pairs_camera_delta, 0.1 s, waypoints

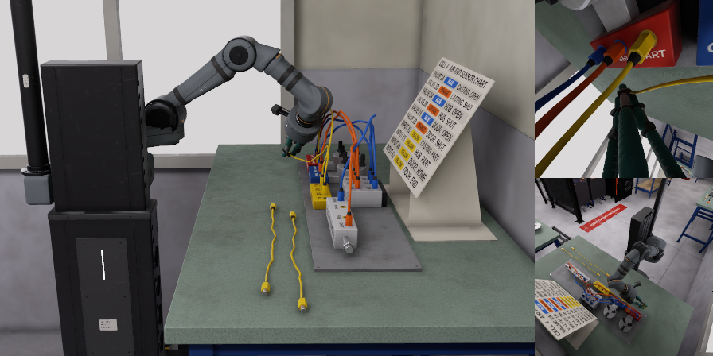R 68 -86 2074, -21 42 88, 23 90 -38, 18. Base. Camera 1444, -1 -96 -29

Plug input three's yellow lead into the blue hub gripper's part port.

position x=+3 y=-26 z=-45 rotation rx=-11.3 ry=-4.0 rz=-10.8 grip=-18 | base forward=+0 left=+0 turn_left=+0.0
